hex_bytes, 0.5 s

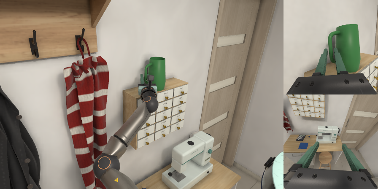R 658 530 566, -42 43 80, 88 -4 48, 80. L 22 301 919, -8 -20 98, 100 0 8, 21. Camera 1846, 1 40 92, 100 -2 0

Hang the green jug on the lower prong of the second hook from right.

8008008008008008000007F38C07D58BD801844BBE
